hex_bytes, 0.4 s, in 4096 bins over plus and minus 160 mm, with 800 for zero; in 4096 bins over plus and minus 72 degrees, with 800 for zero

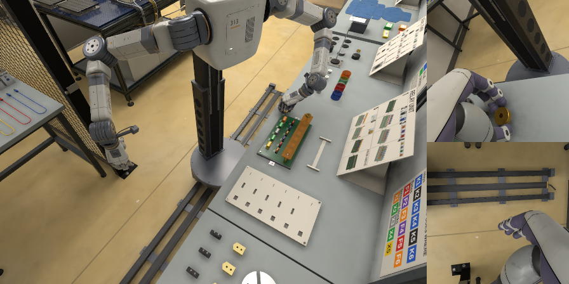R -401 809 605, -21 71 67, 21 71 -68, 96, tips 15 -12 123, 21 106 124, 4 106 125, -13 107 122, -28 104 102. L 387 895 953, 0 100 0, 100 0 -4, 25, tips 15 -26 125, 24 -67 126, 6 -63 126, -10 -40 66, -21 -39 60. Base. Camera 910, -1 78 63, 100 2 0

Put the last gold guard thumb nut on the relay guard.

8008008008008008000008008008008008008008008008008008008008008008008077F26EA800800800F288087887E57FC8547EA7FA8487EC7FE8017EC7FC8007E4800800800
